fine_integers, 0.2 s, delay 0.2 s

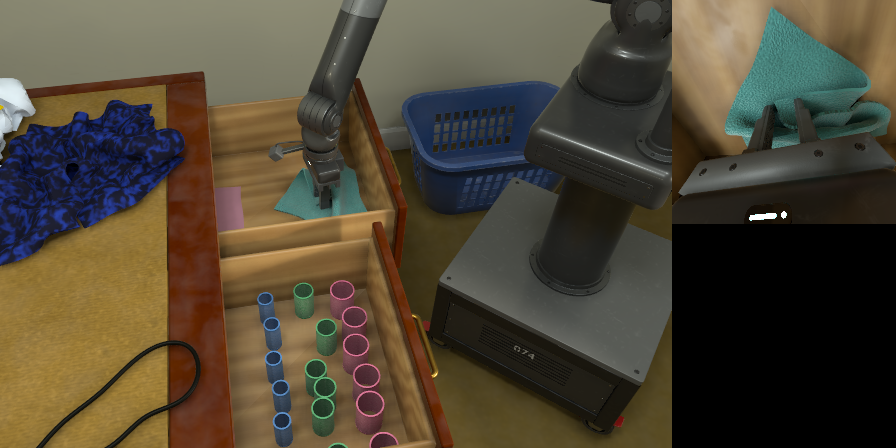R 491 380 21, 1 0 -100, 81 -59 0, 30. Camera -87 1171 977, 39 -57 -73, -83 -56 0
49130,37967,2072,-28016,-14204,-116,2966

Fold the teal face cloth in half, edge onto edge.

49130,37961,2045,-28006,-14199,-115,0
